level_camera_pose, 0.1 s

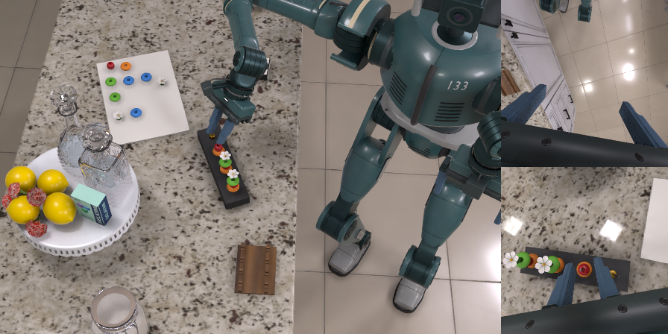R -77 1421 1068, -38 87 -32, -64 0 77, 29. L 410 1173 726, 0 100 0, 84 0 -54, 110. Base. Camera 1526, 0 83 56, 100 0 0
R481855517462587468436500577029 L603793431500600500584500446110 B500500500

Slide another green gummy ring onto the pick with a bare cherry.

R473850523460587471442500581040 L602793431
